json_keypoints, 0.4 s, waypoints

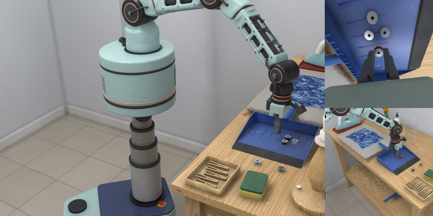R 404 -596 30, 0 0 -100, -69 -72 0, 19. Camera -224 -1719 776, 17 87 -46, 98 -21 -4
{"arm": {"points": [403.3, -596.2, 149.7, 417.2, -582.0, 29.8, 390.3, -610.1, 29.6]}}

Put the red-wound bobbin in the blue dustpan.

{"arm": {"points": [402.6, -596.7, 140.4, 410.1, -589.4, 20.4, 396.2, -603.9, 20.3]}}
